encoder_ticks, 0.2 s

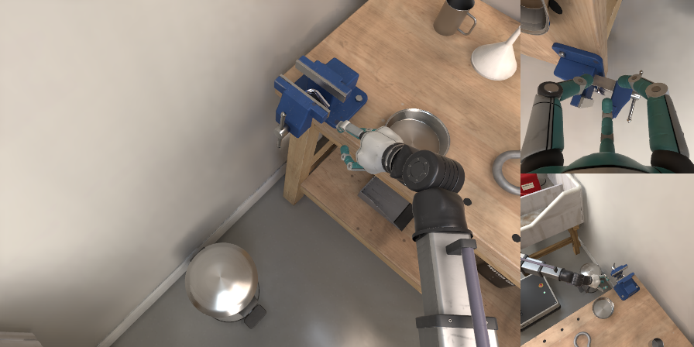R joints 49 96 96 30 -50 -127, 637 -535 961, 71 -23 -67, 37 93 7, 41, tips 0 -32 147, 23 13 147, -23 13 147. Torso joints 646. Camera 488 -111 1697, 29 -28 -91, -72 -69 -1
2608,96,96,2389,1475,605,41,0,-32,147,23,13,147,-23,13,147,646

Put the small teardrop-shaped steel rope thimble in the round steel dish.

2630,117,117,2460,1396,619,27,0,-25,145,12,7,143,-12,7,143,647
